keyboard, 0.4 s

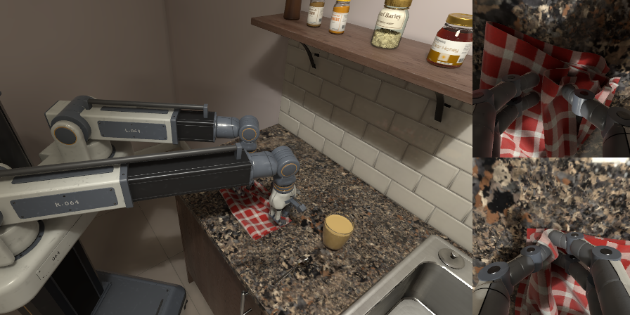R 163 716 613, 10 99 7, -76 12 -64, 0, tips 0 -7 146, 12 5 146, -12 4 147. L 45 712 743, -1 100 -2, 74 2 67, 23, tips 0 20 146, 12 -20 147, -12 -20 147. Camera 744, 1 61 79, 100 -2 0

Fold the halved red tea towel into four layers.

L> d2 w2 j1 x16 thumb 0 -5 0 index 0 5 0 middle 0 6 0
